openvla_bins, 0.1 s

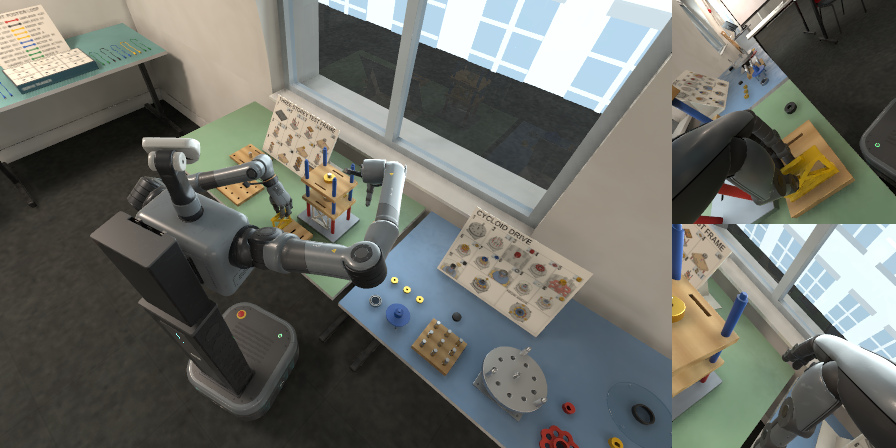R 142 -115 1263, -3 63 78, 46 -68 57, 96, tips 17 -13 122, 29 106 123, 6 107 125, -18 107 121. L -230 -44 1444, -3 63 78, -74 -53 40, 13, tips 17 -29 124, 24 -57 125, 6 -58 125, -13 -40 67. Base. Camera 1207, 3 -63 -78

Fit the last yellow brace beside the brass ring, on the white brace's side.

128 128 128 128 128 128 255 128 128 128 128 128 128 128 128 128 128 128 128 128 126 125 128 128 128 0 128 127 127 128 128 128 128 129 127 128 128 128 128 128 128
